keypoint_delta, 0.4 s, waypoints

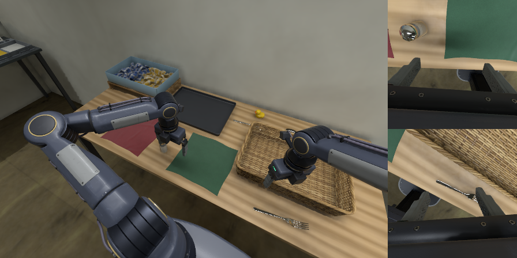R 289 554 258, 0 100 1, 99 0 17, 80. L -89 583 425, 0 100 0, 87 0 -50, 110. Base. Head 30 48. Camera 724, 0 74 67, 100 0 0

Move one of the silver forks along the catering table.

R506514479519501478482501523 L500500500500500500500500500 E501500
